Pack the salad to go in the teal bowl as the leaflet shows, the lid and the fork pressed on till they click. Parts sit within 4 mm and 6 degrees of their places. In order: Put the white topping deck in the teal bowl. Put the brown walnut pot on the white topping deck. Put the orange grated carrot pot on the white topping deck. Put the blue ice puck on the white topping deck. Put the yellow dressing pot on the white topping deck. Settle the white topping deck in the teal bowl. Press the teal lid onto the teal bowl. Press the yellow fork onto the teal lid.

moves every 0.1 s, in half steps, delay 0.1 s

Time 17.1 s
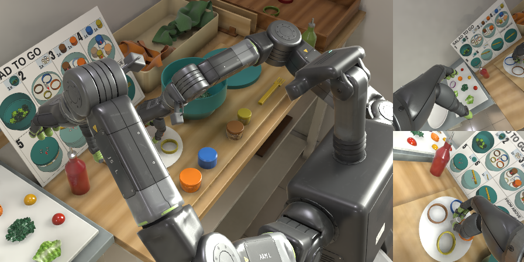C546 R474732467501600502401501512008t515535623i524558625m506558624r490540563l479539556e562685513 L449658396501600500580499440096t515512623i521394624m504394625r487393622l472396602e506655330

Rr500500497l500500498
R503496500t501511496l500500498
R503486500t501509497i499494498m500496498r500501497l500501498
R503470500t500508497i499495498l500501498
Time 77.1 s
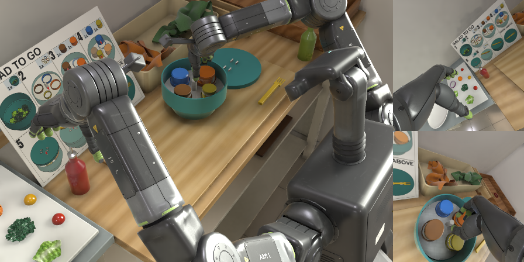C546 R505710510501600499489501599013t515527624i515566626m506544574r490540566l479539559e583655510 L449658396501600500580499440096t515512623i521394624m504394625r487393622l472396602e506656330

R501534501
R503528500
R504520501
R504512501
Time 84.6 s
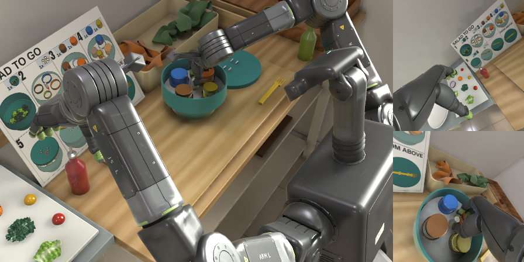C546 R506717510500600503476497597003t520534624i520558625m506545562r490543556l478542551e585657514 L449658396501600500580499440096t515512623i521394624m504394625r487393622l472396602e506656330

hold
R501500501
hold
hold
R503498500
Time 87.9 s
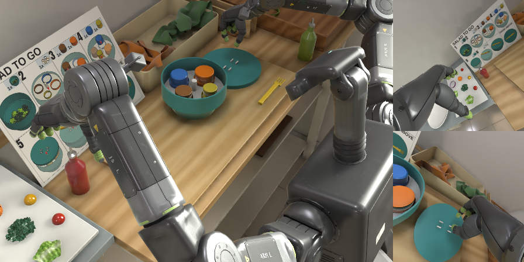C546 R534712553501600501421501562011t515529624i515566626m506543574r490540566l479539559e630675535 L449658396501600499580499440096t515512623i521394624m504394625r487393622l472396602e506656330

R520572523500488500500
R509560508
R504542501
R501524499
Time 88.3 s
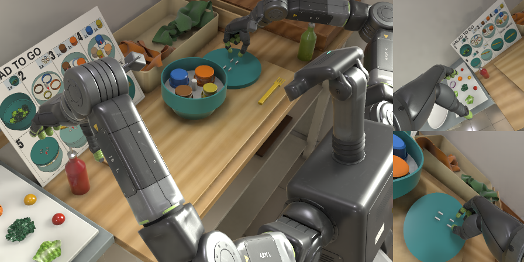C546 R537726558502600501417501555011t515529624i515566626m506543574r490540566l479539559e636685537 L449658396501600499580499440096t515512623i521394624m504394625r487393622l472396602e506656330

R501510499
hold
R501500499
hold
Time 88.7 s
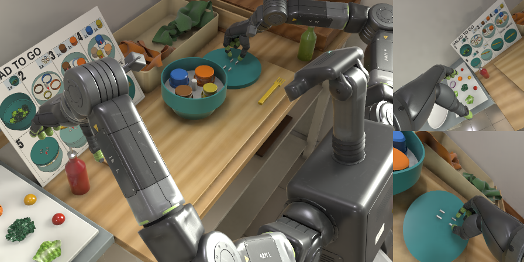C546 R537729558501600501417501555011t515529624i515566626m506543574r490540566l479539559e636686538 L449658396501600499580499440096t515512623i521394624m504394625r487393622l472396602e506656330

hold
hold
hold
R500496497
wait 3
Rt500498500i500502500
Rt500490502i499511502
Rt500476502i499526501
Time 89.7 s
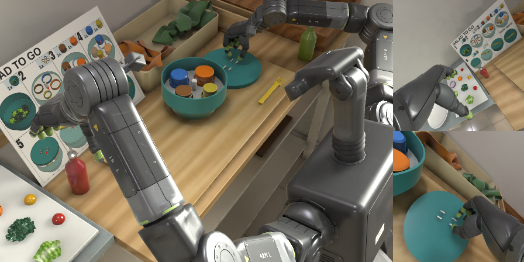C546 R537729558501600501417501556011t515528624i515566626m506543574r490540566l479539559e636686538 L449658396501600499580499440096t515512623i521394624m504394625r487393622l472396602e506656330

Rt500467500i500531499
Rt500469497i501528496
hold
hold
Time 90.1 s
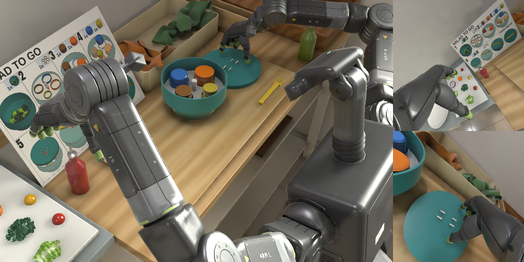C546 R537729558501600501417501555060t515496625i515599626m506543574r490540566l479539559e636686538 L449658396501600499580499440096t515512623i521394624m504394625r487393622l472396602e506656330

hold
hold
R501500499t500505501i500495501
Rt500512503i500492502m500500499
R503502500t500505501i500499500m500501500
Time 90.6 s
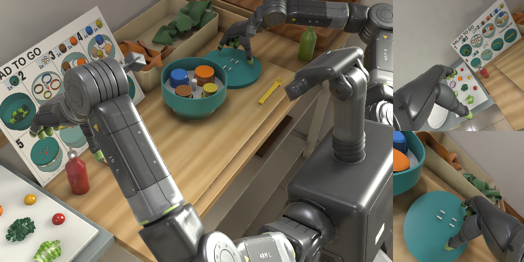C546 R537729558501600501417501555070t515489623i515604624m506543574r490540566l479539559e636686538 L449658396501600499580499440096t515512623i521394624m504394625r487393622l472396602e506656330

R503502500t500507500i500498500
R501504499t500508499i500493500m500500501
R501504499t500510495i500486496
R501504499t500510489i500487491
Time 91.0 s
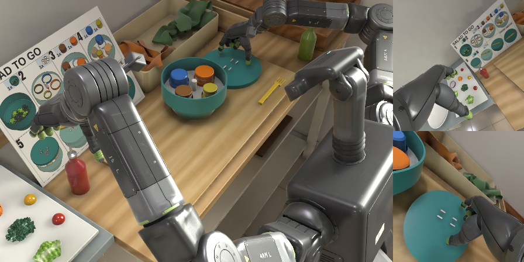C546 R537730558501600501417501555056t515500625i515598625m506544574r490540566l479539559e636686538 L449658396501600499580499440096t515512623i521394624m504394625r487393622l472396602e506656330

R501504499t501512483i501487484
R500506500t501510487i501489487
R500510500t500508492i501489492
R501522501t500503497i500497497
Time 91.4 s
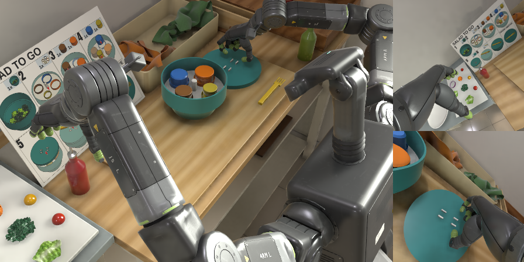C546 R537731558501600501417501555031t516515609i516578610m506544575r490540566l479539559e636687538 L449658396501600499580499440096t515512623i521394624m504394625r487393622l472396602e506656330

R501530501t500505499i500497499
R503528500t500505499i500496499m500500499r500500499l500500499e499504501
R503516500t501511498i502489497m500500497r500500497l500500498e500498500
Rt501501500i500499500m499500500r500500501l500500501
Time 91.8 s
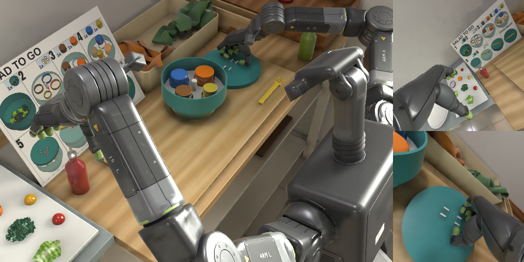C546 R537737558502600501417501556022t516521606i517572607m506544574r490540566l479539559e636688538 L449658396501600499580499440096t515512623i521394624m504394625r487393622l472396602e506656330

Rt501503499i501496499m500500499r499500500l501500500
Rt500495501i499505502m500500502r500500502l500500501
Rt500498501i500499501
Rt500504501i500494502
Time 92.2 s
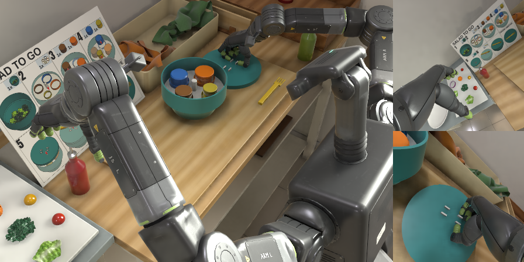C546 R537738558501600501417501556015t517525605i518567606m506544573r490540565l479539559e636688538 L449658396501600500580499440096t515512623i521394624m504394625r487393622l472396602e506655330

R501500499t501511501i501490502
Rt501511500i501496501
Rt500503500
Rt500506496i501492496m500500498r500500499l500500499
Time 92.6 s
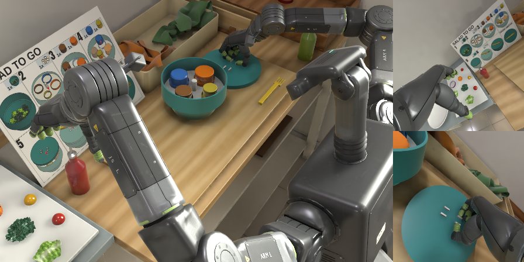C546 R537737558501600501417500556010t517529608i518563608m506543574r490540566l479539559e636688538 L449658396501600500580499440096t515512623i521394624m504394625r487393622l472396602e506655330

Rt502513493i503484491m500500497r500500497l500500497
Rt502520489i504479487m500500497l501500497
R501500499m500500497r500500497
R501494499t502522488i503478487m500500497r500500497l501501498
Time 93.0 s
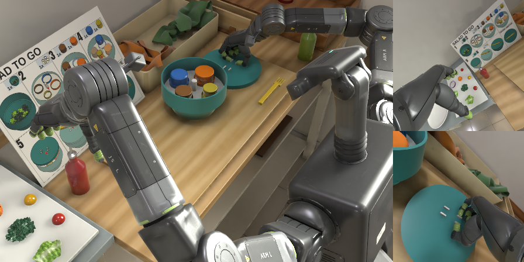C546 R537737558501600501417501556009t518529607i520562608m506544572r490540564l479539557e636688538 L449658396501600499580499440096t515512623i521394624m504394625r487393622l472396602e506655330

R504486501501500499500m500500497l500501498
R506476503m500500497r500500497l500500498
R506464503m500500497r500500497l500500498
R506450503
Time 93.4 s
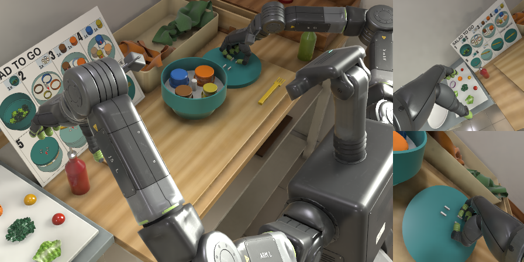C546 R537735559502600501417501556009t518529608i518562609m506544568r490540561l479540554e637687538 L449658396501600499580499440096t515512623i521394624m504394625r487393622l472396602e506655330

R506436503m500500497r500501497l500501498
R506422503
R506414503
R504410501m500501498r499501499l500501499e490466491
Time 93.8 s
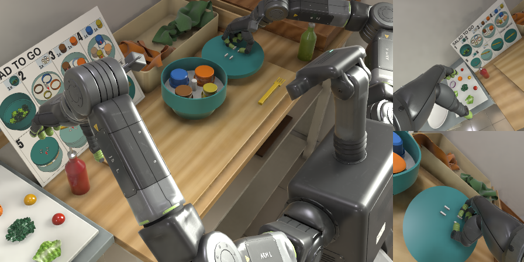C546 R538723560502600501417501556009t519529608i518562609m506544565r490541557l479541552e637684537 L449658396501600499580499440096t515512623i521394624m504394625r487393622l472396602e506655330

R500412494e484462488
R483426474499500501500e475462489
R466444454496500502500t501522487r500502499
R457468440
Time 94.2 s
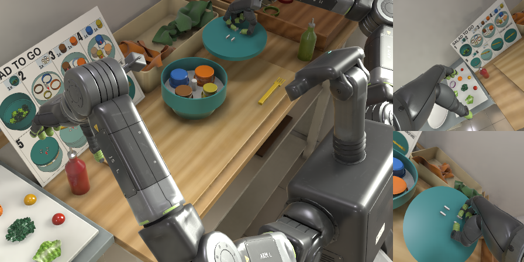C546 R537707558501600501417501556009t519529608i518562609m506545563r490542556l478542551e634677535 L449658396501600499580499440096t515512623i521394624m504394625r487393622l472396602e506656330

R455486433497502503500
R454498429497502503500
R452498428495500503500e460474491
R449500428495500503500e457472488
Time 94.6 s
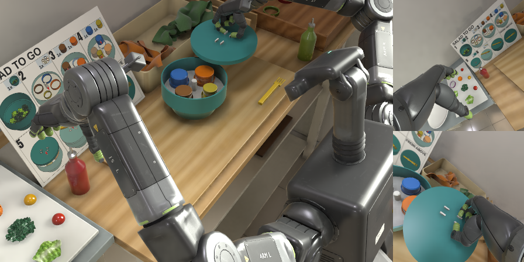C546 R527703543500600498417501556009t519529608i518562609m506545563r490543556l478542551e624671533 L449658396501600499580499440096t515512623i521394624m504394625r487393622l472396602e506656330

R449500428
R452502428497500503500
R452496430496500504500
R454496432
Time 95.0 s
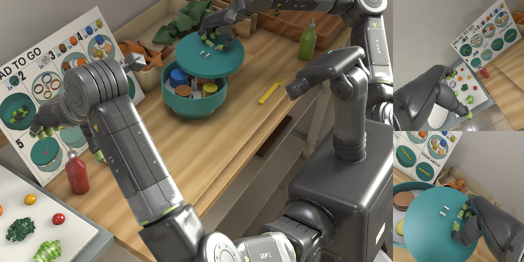C546 R517703529499600496417501556009t519529608i518562609m506545563r490543556l478542551e616667531 L449658396501600499580499440096t515512623i521394624m504394625r487393622l472396602e506656330

R458498436496500502500e452478479
R470506452496500502500
R484514473
R495516490
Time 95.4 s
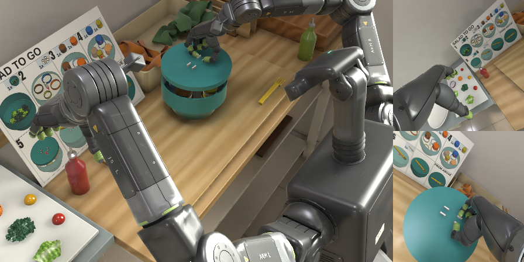C546 R508704516497600493417502556009t519529608i518562609m506545563r490543556l478542551e607663527 L449659395501600499580499440096t515512623i521394624m504394625r487393622l472396602e506656330

R500512497
R503506500
Rt500521486i505479486
hold
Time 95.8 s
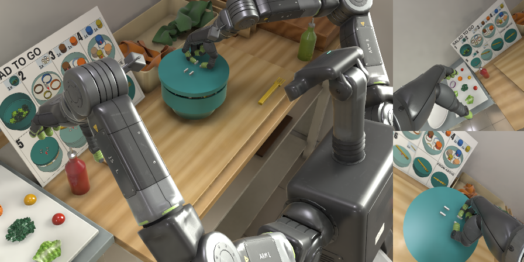C546 R507707515497600493417502556009t519529608i518562609m506545563r490543556l478542551e606663527 L449658396501600499580499440096t515512623i521394624m504394625r487393622l472396602e506656330

hold
hold
hold
R504496501
hold
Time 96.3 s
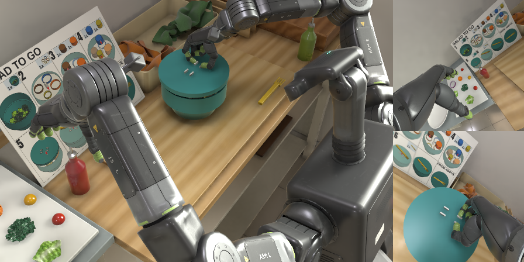C546 R507707515497600493417502556009t518529608i518562609m506545563r490543556l478542551e606663527 L449658396501600500580499440096t515512623i521394624m504394625r487393622l472396602e506656330

hold
Rt500520487
hold
Ri505479487
R501502499500496500500t500520488
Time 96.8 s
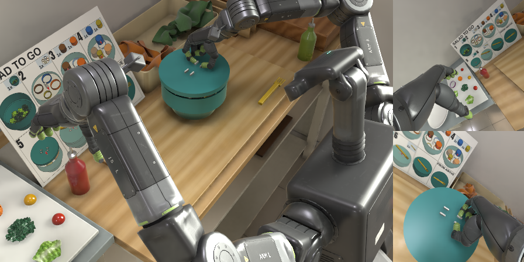C546 R507707515497600493417502556009t518529608i518562609m506545563r490543556l478542551e606663527 L449658396501600500580499440096t515512623i521394624m504394625r487393622l472396602e506656330

R500508497501490499500
R500512497500488497500t500519488i504480487
R500512500
R501510501500498500500
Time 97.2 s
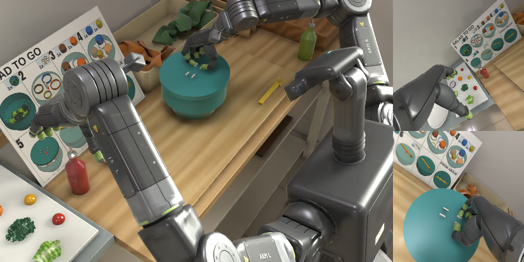C546 R507709514499600493415502552009t517530608i518562609m506545563r490543556l478542551e605665528 L449658396501600500580499440096t515512623i521394624m504394625r487393622l472396602e506656330

R504506501
R506502503
R506502503
R506506503496500502500
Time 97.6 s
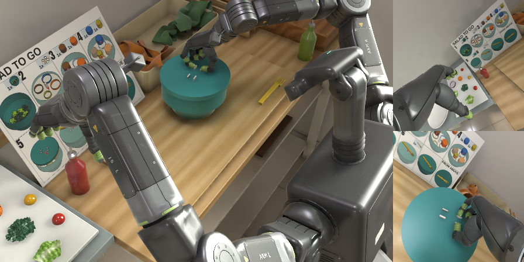C546 R507710515499600493414502551009t516530608i519562609m506545563r490543556l478542551e606666529 L449658396501600500580499440096t515512623i521394624m504394625r487393622l472396602e506656330

R504508501495500503500
R504512501495500503500
R503516500495500503500t503519488
R503524500
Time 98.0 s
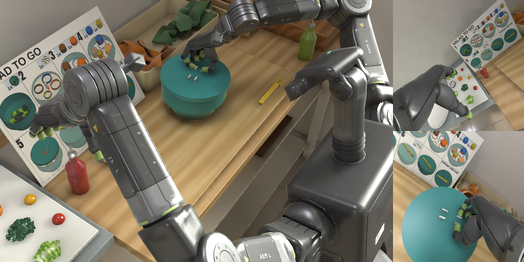C546 R507712515496600491414502551009t516530608i519562608m506545563r490543556l478542551e607667530 L449658396501600500580499440096t515512623i521394624m504394625r487393622l472396602e506656330

R503534500t504521487i503479486
R503540500i503478487
R503546500
R501546501
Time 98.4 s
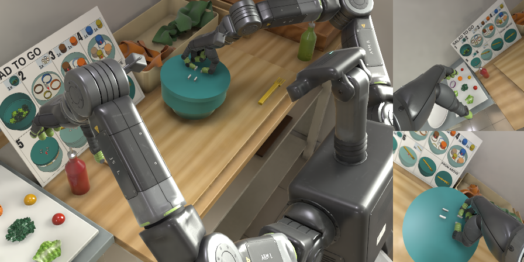C546 R507712515493599490414499551009t515530606i519564607m506545563r490543556l478542551e608668531 L450658395500600500580499440096t515512623i521394624m504394625r487393622l472396602e506656330

R501546501
hold
hold
R503538503e493500499
R503528503
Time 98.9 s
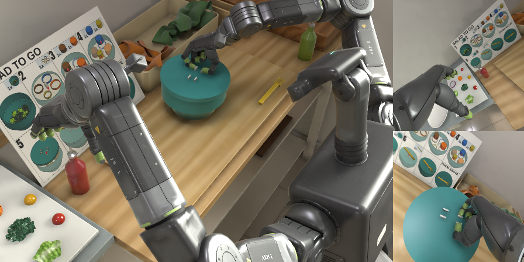C546 R507712514492599490414498551009t515530605i518564606m506545563r490543556l478542551e608669531 L450658395500600500580499440096t515512623i521394624m504394625r487393622l472396602e506656330

R502518504
R500508503
R501502501
R503498500
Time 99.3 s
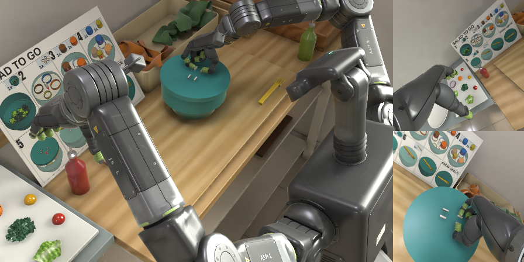C546 R507712515494599489414501551009t515530606i518563607m506545563r490543556l478542551e608668530 L449659395501600500580499440096t515512623i521394624m504394625r487393622l472396602e506656330

hold
R503494500i505478485
R500494500
R499498501
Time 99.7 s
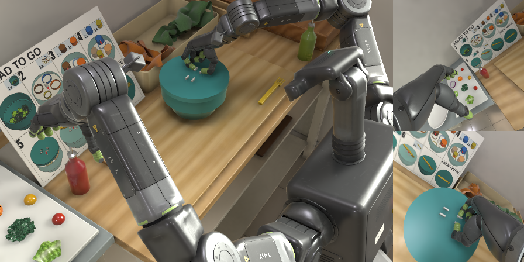C546 R507712515496599489414502551009t517530607i518563609m506545563r490543556l478542551e607667530 L449658396501600500580499440096t515512623i521394624m504394625r487393622l472396602e506656330

R501504501
R501508501
R501512501
R500516500
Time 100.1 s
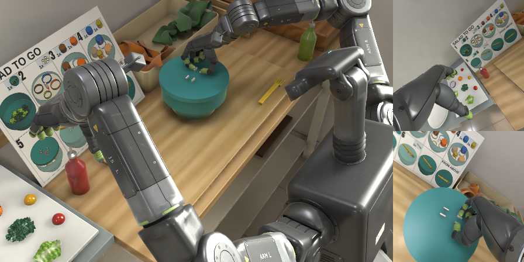C546 R507713515496599489414502551009t517530607i518563609m506545563r490543556l478542551e607668530 L449658396501600500580499440096t515512623i521394624m504394625r487393622l472396602e506656330

R500524500
R501532501
R500536503
R500536503
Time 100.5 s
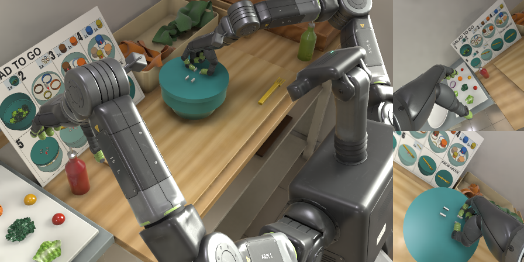C546 R507713515494599489414501551009t517530606i518563608m506545563r490543556l478542551e607668531 L450658395500600500580499440096t515512623i521394624m504394625r487393622l472396602e506656330

R500536503
hold
hold
R500528503
R500522503
